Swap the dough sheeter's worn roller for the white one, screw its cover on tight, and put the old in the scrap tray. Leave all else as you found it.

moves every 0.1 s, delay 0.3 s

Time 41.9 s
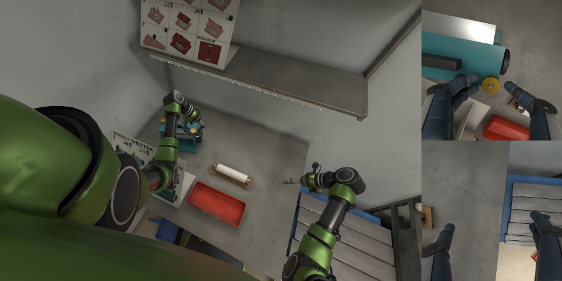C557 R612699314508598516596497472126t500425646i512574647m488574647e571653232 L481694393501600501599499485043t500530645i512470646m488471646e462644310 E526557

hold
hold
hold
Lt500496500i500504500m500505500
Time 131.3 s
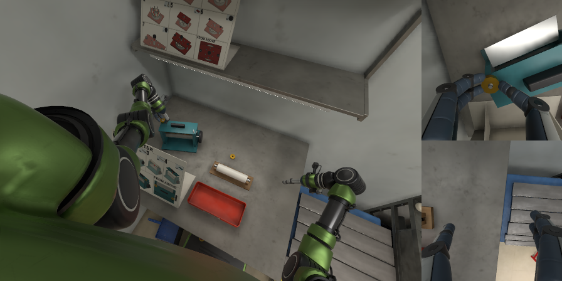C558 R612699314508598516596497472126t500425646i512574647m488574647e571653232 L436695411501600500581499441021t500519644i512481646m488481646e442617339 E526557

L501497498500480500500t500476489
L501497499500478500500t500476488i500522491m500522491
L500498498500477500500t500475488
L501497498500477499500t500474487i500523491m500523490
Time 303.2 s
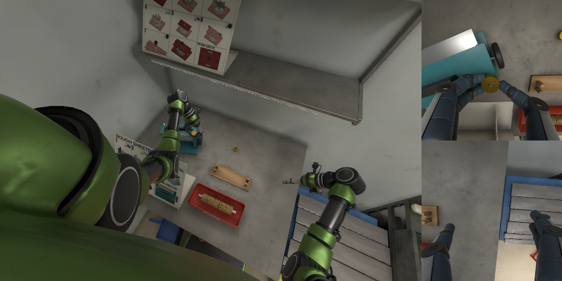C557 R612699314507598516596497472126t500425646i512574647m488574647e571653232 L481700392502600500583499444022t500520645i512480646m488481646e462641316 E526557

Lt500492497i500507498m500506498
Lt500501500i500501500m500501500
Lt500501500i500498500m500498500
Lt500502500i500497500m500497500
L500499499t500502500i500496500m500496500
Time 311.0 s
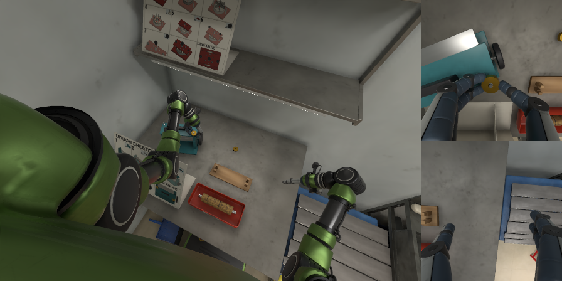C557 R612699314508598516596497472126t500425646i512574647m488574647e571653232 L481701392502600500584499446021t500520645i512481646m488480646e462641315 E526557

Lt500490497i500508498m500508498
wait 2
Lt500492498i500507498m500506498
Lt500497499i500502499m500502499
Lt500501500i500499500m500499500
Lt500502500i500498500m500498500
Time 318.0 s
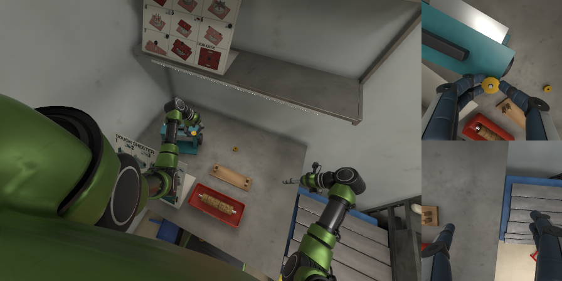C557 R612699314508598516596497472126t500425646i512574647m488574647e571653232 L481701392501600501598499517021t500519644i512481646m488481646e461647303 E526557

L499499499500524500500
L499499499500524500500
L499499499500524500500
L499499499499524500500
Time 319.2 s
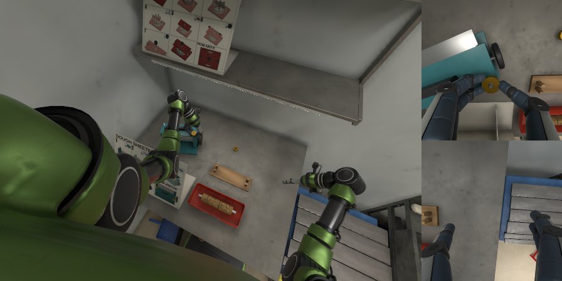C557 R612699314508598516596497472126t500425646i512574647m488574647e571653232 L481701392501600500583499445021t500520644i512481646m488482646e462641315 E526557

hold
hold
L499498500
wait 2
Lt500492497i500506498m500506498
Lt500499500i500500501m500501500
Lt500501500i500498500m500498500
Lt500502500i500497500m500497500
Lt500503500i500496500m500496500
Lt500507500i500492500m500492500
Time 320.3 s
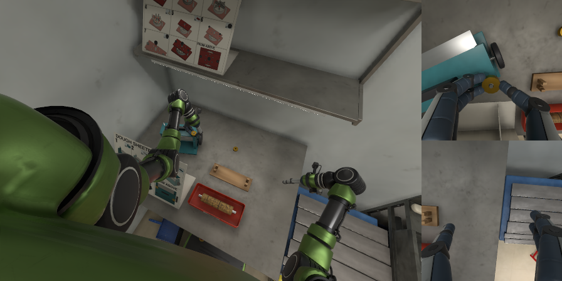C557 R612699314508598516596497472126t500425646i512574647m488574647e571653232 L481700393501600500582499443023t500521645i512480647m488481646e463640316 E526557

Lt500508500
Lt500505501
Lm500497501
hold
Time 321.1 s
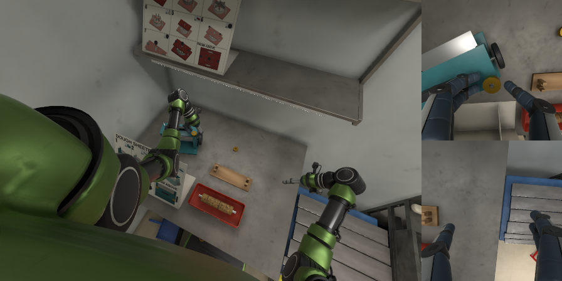C557 R612699314508598516596497472126t500425646i512574647m488574647e571653232 L481700393501600500582499443042t500530646i512471647m488471647e463640316 E526557

L500500499500465500500
L500499499500462500500
L500500498500461500500
L500499498501461500500
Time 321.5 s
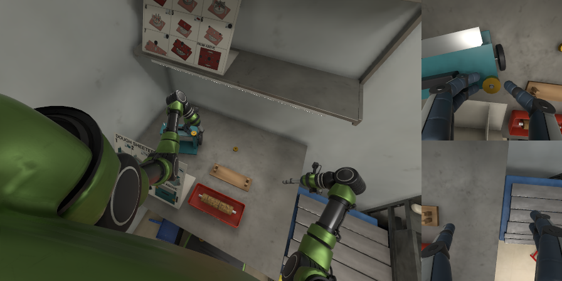C557 R612699314508598516596497472126t500425646i512574647m488574647e571653232 L481700393501600500594499465042t500530646i512471647m488471647e462642313 E526557

L500499499501461500500
L500499499501462500500
L500499499501462500500
L500499498501462500500
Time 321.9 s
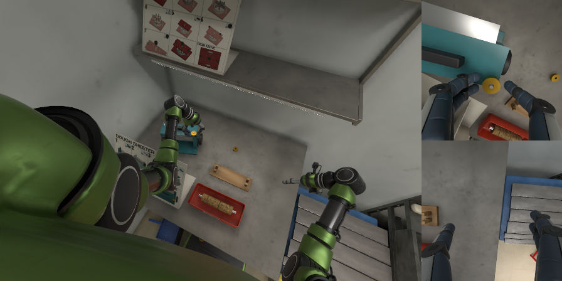C557 R612699314508598516596497472126t500425646i512574647m488574647e571653232 L481700392501600500599499510042t500530646i512471647m488471647e461646306 E526557

L500499498501461500500
L500499498500461500500
L500499499500461500500
L500499499501461500500
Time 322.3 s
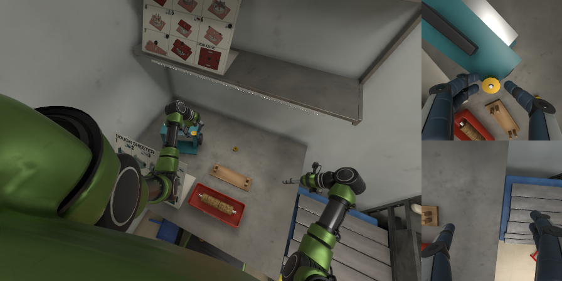C557 R612699314508598516596497472126t500425646i512574647m488574647e571653232 L481700392501600500582499557042t500530646i512471647m488471647e462650296 E526557

L500500500501465500500
L500500500501470500500
L500499500501479500500
hold
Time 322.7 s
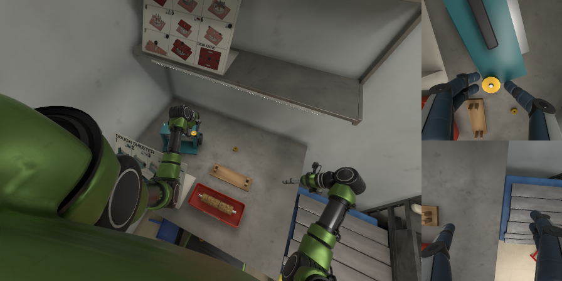C557 R612699314508598516596497472126t500425646i512574647m488574647e571653232 L481700392500600501548499588042t500530646i512471647m488471647e463651291 E526557

L500499499
hold
hold
Lt500495500i500504500m500505500
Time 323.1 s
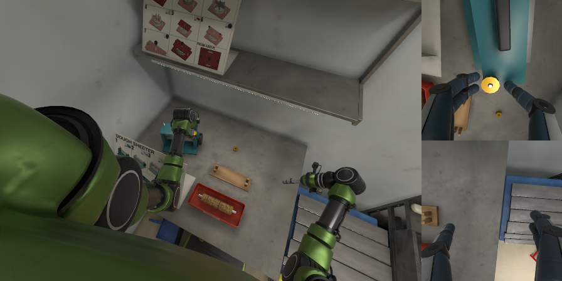C557 R612699314508598516596497472126t500425646i512574647m488574647e571653233 L481700392500600501531499595042t500530646i512471647m488471647e464652290 E526557

Lt500494500i500505500
Lt500494500i500505500m500506500
Lt500494500i500505500m500506500
Lt500494500i500505500m500506500
Lt500494500i500505500m500506500
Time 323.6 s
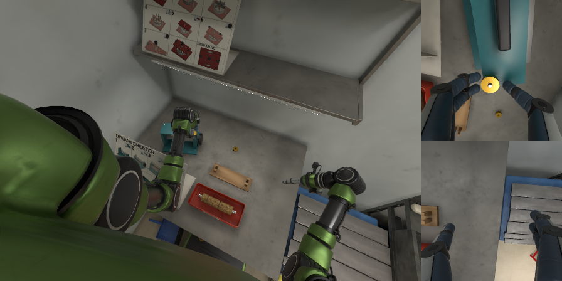C557 R612699314508598516596497472126t500425646i512574647m488574647e571653232 L481700392500600501531499595036t500527646i512474647m488474647e464652290 E526557

Lt500498500i500505500m500501500
Lt500493497i500505498m500506498
Lt500486494i500509496m500510496
Lt500481492i500513495m500515495
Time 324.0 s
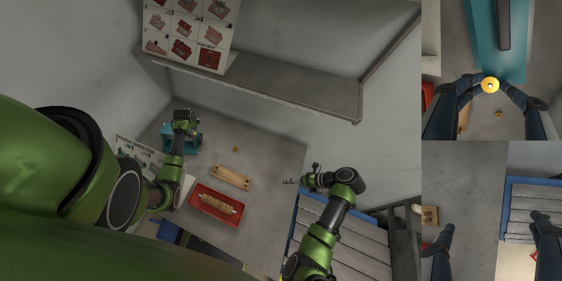C557 R612699314508598516596497472126t500425646i512574647m488574647e571653233 L481700392500600501531499595024t500521646i512479647m488479647e464652290 E526557

Lm500514495
L500499499500504500500t500483493
L500499498500510500500i500513496
L499499498500516500500
L499499498500520500500
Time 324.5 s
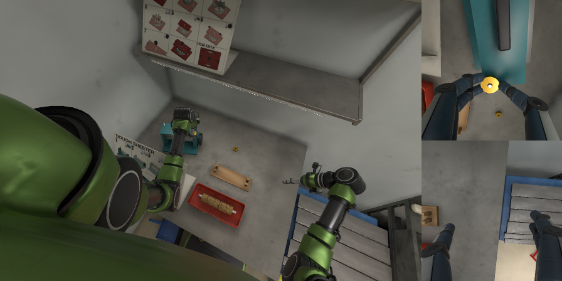C557 R612699314508598516596497472126t500425646i512574647m488574647e571653232 L481700392500600501532499595022t500519645i512480646m488480647e464652290 E526557

L499499498500523500500
L499499498500524500500
L499499499500524500500
L499499499500524500500
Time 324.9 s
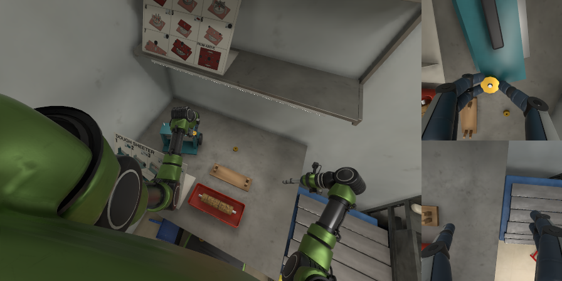C557 R612699314507598516596497472126t500425646i512574647m488574647e571653232 L481700392500600501551499586022t500519645i512480646m488480646e463651291 E526557

L499499499500524500500
L499499499500524500500
L499499499500524499500
L499499499500524499500
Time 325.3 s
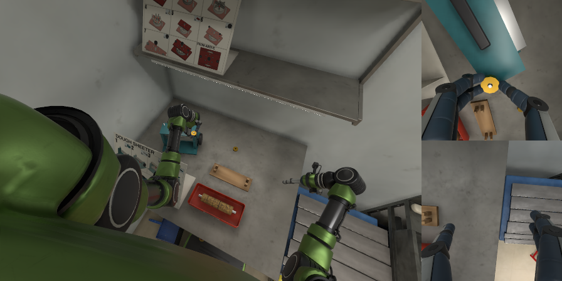C557 R612699314507598516596497472126t500425646i512574647m488574647e571653232 L481701392500600501573499568022t500519645i512480646m488480646e462650294 E526557

L499499499500525500500
L499499499500525500500
L499499499500524500500
L499499499500524500500
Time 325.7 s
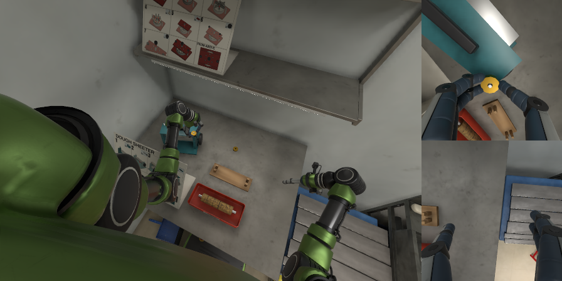C557 R612699314507598516596497472126t500425646i512574647m488574647e571653232 L481701392501600501589499545022t500519645i512480646m488480646e462649298 E526557

L498499499500524500500
L498499499500524500500
L498499499500524500500
L499499499500524500500
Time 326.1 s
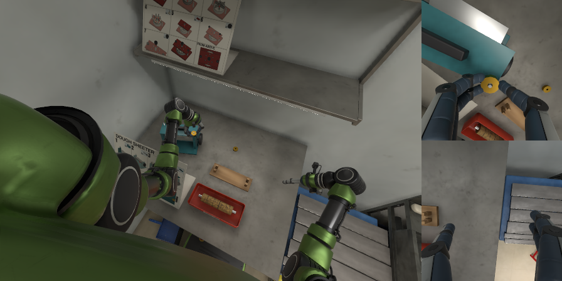C557 R612699314507598516596497472126t500425646i512574647m488574647e571653232 L481701392501600501598499518022t500519645i512480646m488480646e461647303 E526557

L498499499500524500500
L498499500500524500500
L498499500500524500500
L498499500500524500500
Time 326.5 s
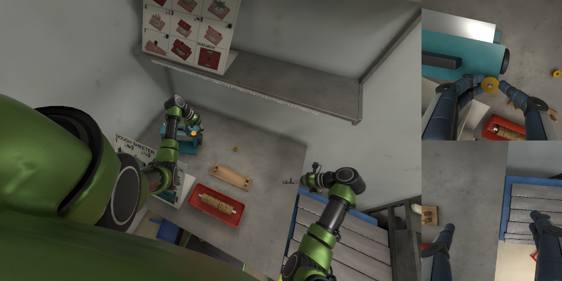C557 R612699314507598516596497472126t500425646i512574647m488574647e571653232 L481701392501600501600499490022t500519645i512480646m488480646e461645307 E526557

L498499500500524500500
L499499500500524500500
L499499500500521500500
L499499500500518500500
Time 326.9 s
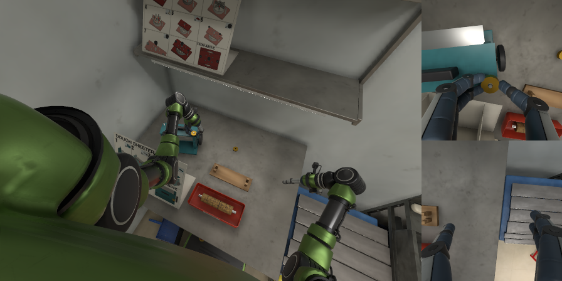C557 R612699314507598516596497472126t500425646i512574647m488574647e571653233 L481701392501600500593499463022t500520645i512480646m488480646e462643312 E526557

hold
L499499500500506501500
hold
hold
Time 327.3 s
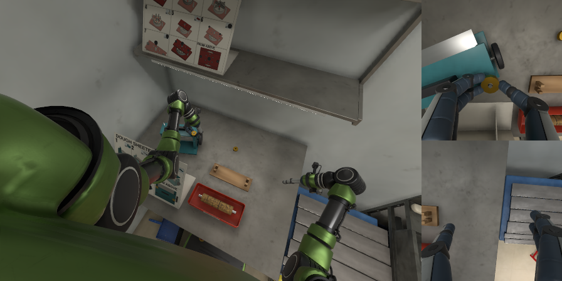C557 R612699314507598516596497472126t500425646i512574647m488574647e571653233 L481701392502600500583499444022t500520645i512480646m488480646e462641316 E526557

hold
Lt500491497i500507498m500507498
Lt500501500i500501500m500501500
Lt500501500i500498500m500498500
Lt500502500i500497500m500497500
Lt500503500i500496500m500496500
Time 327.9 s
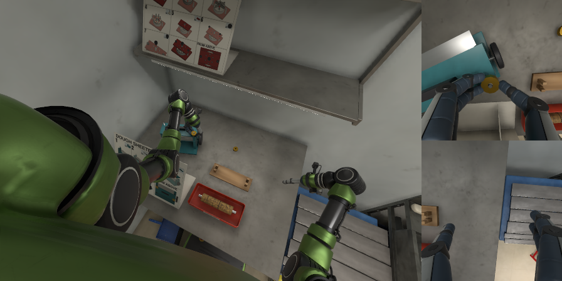C557 R612699314508598516596497472126t500425646i512574647m488574647e571653233 L481701392501600500582499442023t500521645i512480646m488480647e463641316 E526557

Lt500507500i500492500m500492500
Lt500508500i500494500
Lt500505500
Li500498500
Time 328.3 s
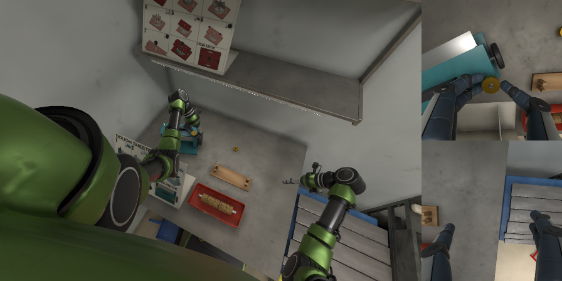C557 R612699314508598516596497472126t500425646i512574647m488574647e571653232 L481701393501600500582499442032t500525646i512476647m488476647e463640316 E526557

hold
L500499499500496500500
L500499500500488500500
L499499500500479500500
L499499499500470500500
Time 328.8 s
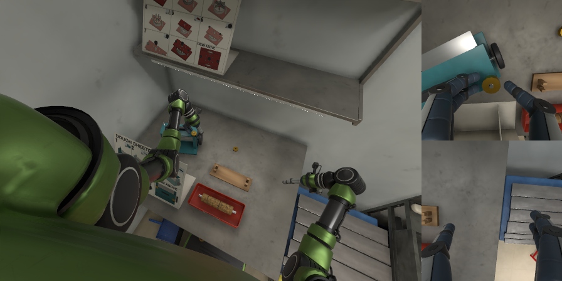C557 R612699314508598516596497472126t500425646i512574647m488574647e571653232 L481701393501600500582499442042t500530646i512471647m488471647e463641316 E526557

L499499498500465500500
L500499498500462499500
L500499498500461499500
L500500499501461500500
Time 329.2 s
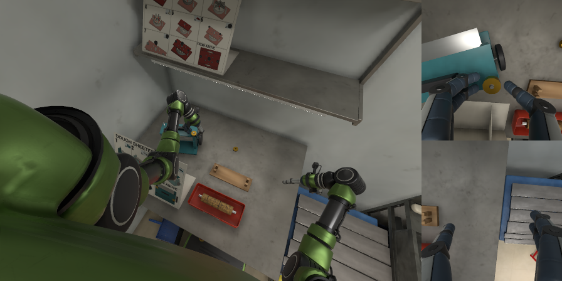C557 R612699314508598516596497472126t500425646i512574647m488574647e571653232 L481700393501600500594499465042t500530646i512471647m488471647e462643311 E526557

L500500499501461500500
L500500499501461500500
L500499499500461500500
L500499499500461500500
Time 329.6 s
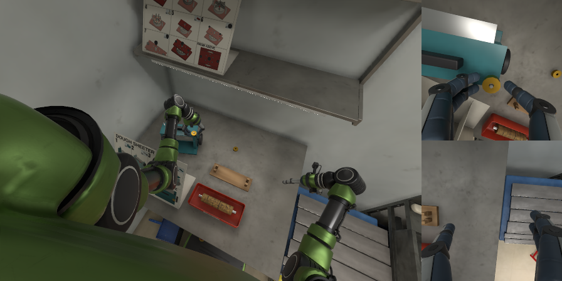C557 R612699314508598516596497472126t500425646i512574647m488574647e571653232 L481701392501600500600499510042t500530646i512471647m488471647e461647304 E526557

L500499499501462500500
L501499498501462500500
L500499499501462500500
L500499499500461500500
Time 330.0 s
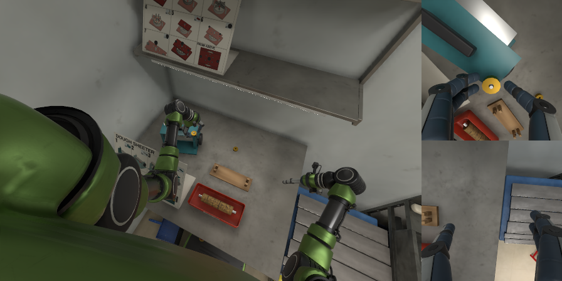C557 R612699314508598516596497472126t500425646i512574647m488574647e571653232 L481701392501600500588499548042t500530646i512471647m488471647e462649298 E526557

L500499499500464500500
L500499499501470500500
L500499500501479500500
hold
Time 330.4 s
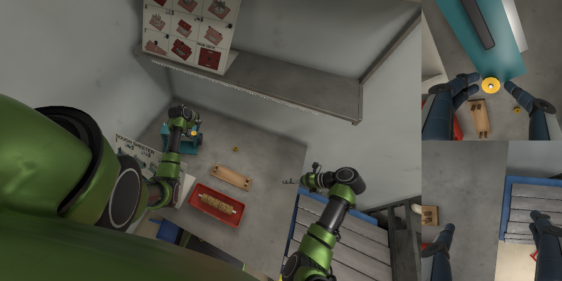C557 R612699314508598516596497472126t500425646i512574647m488574647e571653233 L481701392501600500553499585042t500530646i512471647m488471647e463651292 E526557

hold
hold
hold
hold
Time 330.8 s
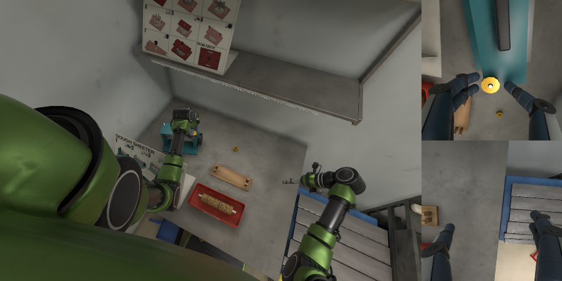C557 R612699314508598516596497472126t500425646i512574647m488574647e571653233 L481700392501600501531499595042t500530646i512471647m488471647e464652291 E526557

hold
L500499498
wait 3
Lt500495500i500505500m500505500
hold
Lt500495500i500505500m500505500
Lt500495500i500505500m500505500
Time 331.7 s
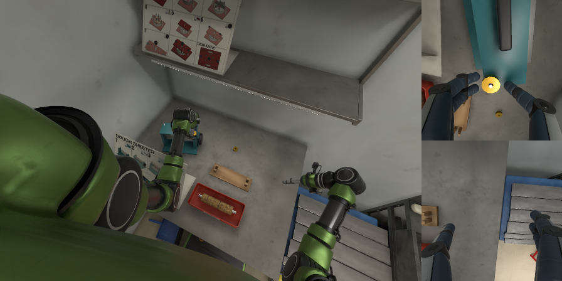C557 R612699314508598516596497472126t500425646i512574647m488574647e571653232 L481701392500600501531499595042t500530646i512471647m488471647e464652290 E526557

Lt500495500i500505500m500505500
Lt500495500i500505500m500505500
Lt500495500i500505500m500505500
Lt500499500i500501500m500501500
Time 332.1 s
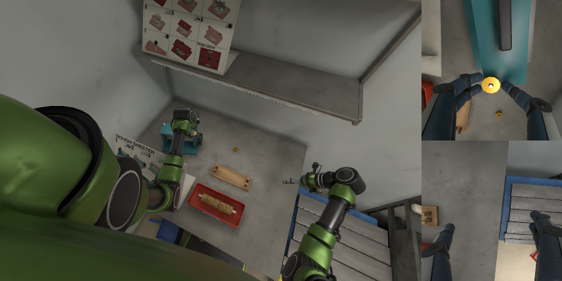C557 R612699314508598516596497472126t500425646i512574647m488574647e571653232 L481701392500600501531499595029t500523646i512478647m488477647e464652290 E526557

Lt500493497i500504498m500505498
Lt500487494i500509496m500510496
Lt500482492i500513495m500514495
Lt500484494
L500499498500502500500
L500499498500507500500
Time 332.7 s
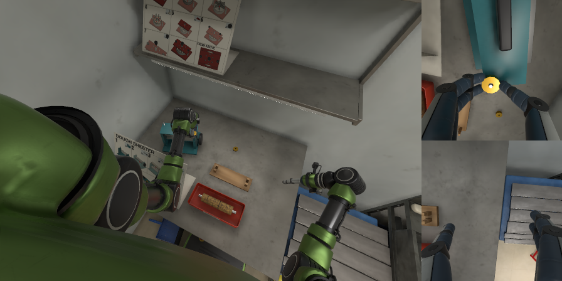C557 R612699314507598516596497472126t500425646i512574647m488574647e571653232 L481701392500600501531499595022t500520645i512481646m488480646e464652290 E526557

L500499498500513500500
L499499498500518500500
L499499499500522500500
L500499499500523500500
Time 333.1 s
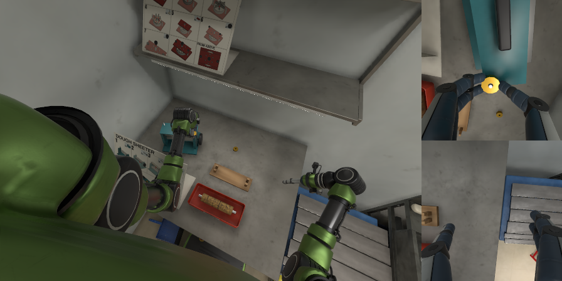C557 R612699314508598516596497472126t500425646i512574647m488574647e571653232 L481701392500600501535499594021t500519645i512481646m488480646e463651291 E526557

L500499499500524500500
L500499498501524500500
L499499498500524500500
L499499498500524500500
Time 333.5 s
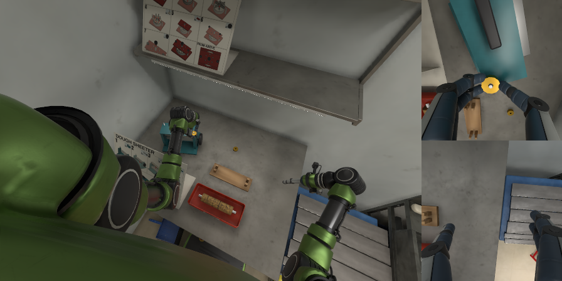C557 R612699314507598516596497472126t500425646i512574647m488574647e571653232 L481701392500600501557499582021t500519645i512481646m488480646e463651293 E526557

L500499499500524500500
L500499499500524499500
L499499499500524499500
L499499499500524500500
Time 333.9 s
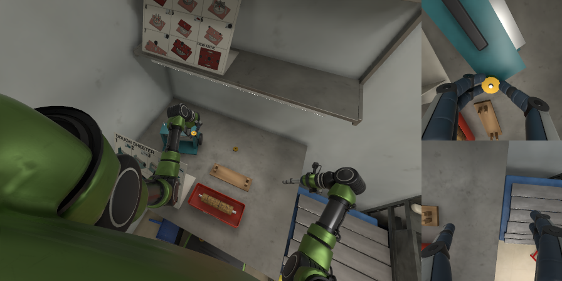C557 R612699314507598516596497472126t500425646i512574647m488574647e571653232 L481701392500600501578499563021t500519645i512482646m488480646e462650295 E526557

L499499499500524500500
L500499498500524500500
L499499499500524500500
L499499499500524500500
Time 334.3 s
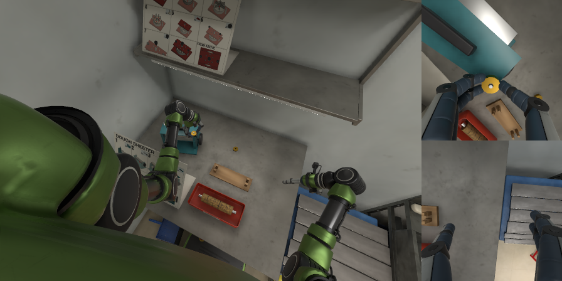C557 R612699314508598516596497472126t500425646i512574647m488574647e571653232 L481701392501600501592499538021t500519645i512482646m488480646e462649300 E526557

L499499499500524500500
L499499499500524500500
L499499499500524500500
L499499499500524500500
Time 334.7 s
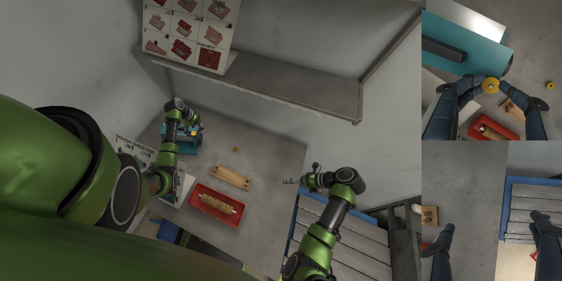C557 R612699314508598516596497472126t500425646i512574647m488574647e571653232 L481701392501600501599499511021t500519645i512482646m488480646e461647304 E526557

L499499499500524500500
L499499499500524500500
L499499499500524500500
L499499499500524500500
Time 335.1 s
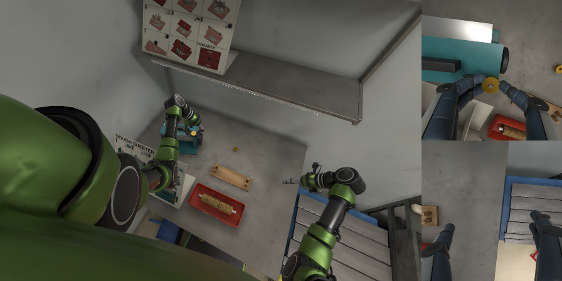C557 R612699314507598516596497472126t500425646i512574647m488574647e571653232 L481701392501600501598499483021t500519645i512482646m488480646e461644309 E526557

L499499499500522500500
L499499499500519500500
L499499499499514500500
hold
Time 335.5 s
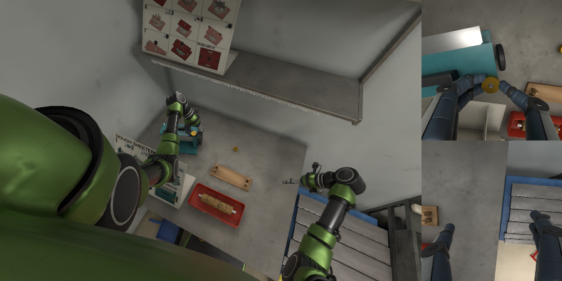C557 R612699314507598516596497472126t500425646i512574647m488574647e571653232 L481701392501600500590499456021t500519645i512482646m488480646e462642314 E526557

hold
hold
hold
Lt500492497i500506498m500507498
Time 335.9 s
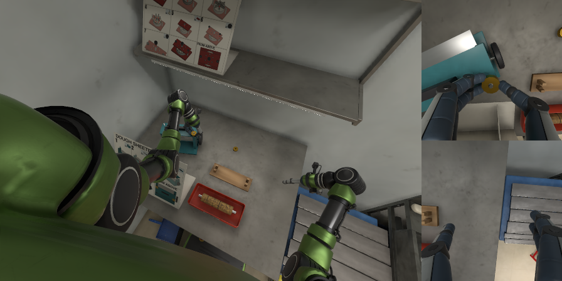C557 R612699314507598516596497472126t500425646i512574647m488574647e571653232 L481701392501600499582498442021t500519645i512482646m488480646e462640316 E526557

Lt500500499i500501500m500501500
Lt500501500i500498500m500498500
L500499499t500502500i500497500m500497500
Lt500503500i500496500m500496500
Lt500507500i500492500m500493500
Lt500507500
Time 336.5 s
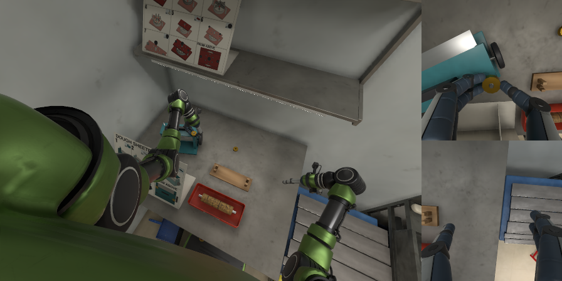C557 R612699314508598516596497472126t500425646i512574647m488574647e571653232 L481701392501600499582499442026t500522645i512480646m488479646e463640316 E526557

Lm500495500
hold
Li500498500
L500499499501496500500
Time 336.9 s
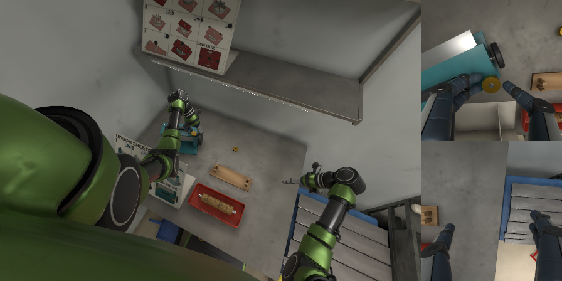C557 R612699314508598516596497472126t500425646i512574647m488574647e571653232 L481701392501600499582499442040t500529645i512473646m488472646e463640316 E526557

L500499499501488500500
L499499499500479500500
L499499499500470500500
L500499499500465500500
L500499499500462500500
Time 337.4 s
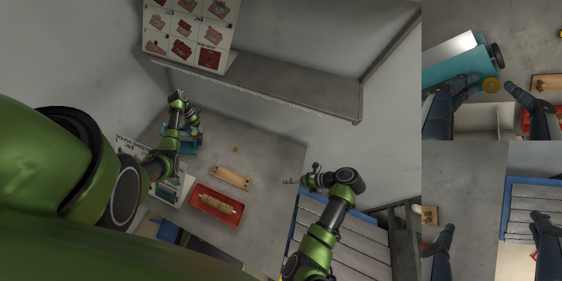C557 R612699314508598516596497472126t500425646i512574647m488574647e571653232 L481701392501600500584499446042t500530645i512471646m488471646e462641315 E526557

L500499498500461500500
L500499498500461500500
L500499498501461500500
L500499499501461500500
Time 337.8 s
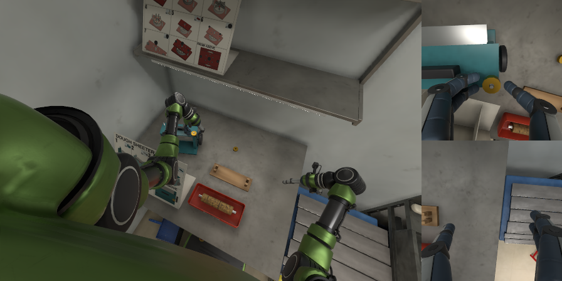C557 R612699314508598516596497472126t500425646i512574647m488574647e571653232 L481701392501600500598499481042t500530645i512471646m488471646e462644309 E526557

L500500499501461500500
L500499499501462500500
L500499499501462500500
L500499498501462500500
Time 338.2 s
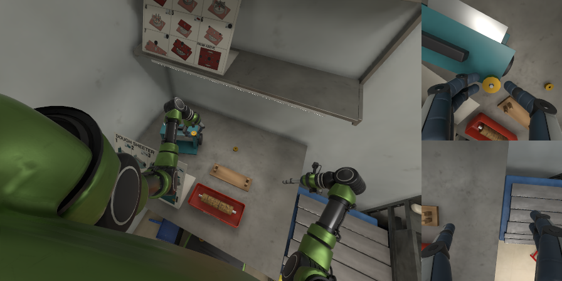C557 R612699314508598516596497472126t500425646i512574647m488574647e571653232 L481701392501600500595499533042t500530645i512471646m488471646e462649299 E526557

L500500499500461500500
L500499499500461500500
L501499499500464500500
L500499499501470500500
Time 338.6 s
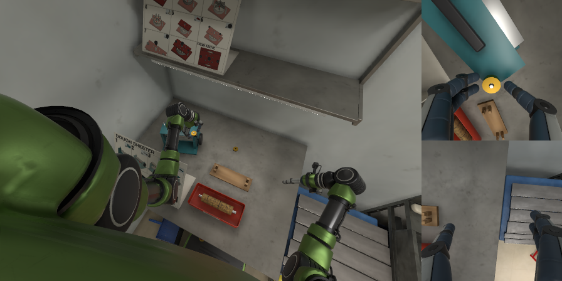C557 R612699314508598516596497472126t500425646i512574647m488574647e571653232 L481701392501600501571499571042t500530645i512471646m488471646e462651293 E526557

L500499500501479500500
hold
hold
L500499499
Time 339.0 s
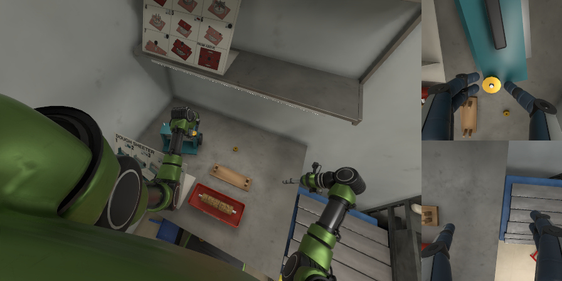C557 R612699314508598516596497472126t500425646i512574647m488574647e571653233 L481701392501600501537499593042t500530645i512471646m488471646e463652290 E526557

hold
hold
Lt500496500i500504500m500505500
hold
Lm500505500
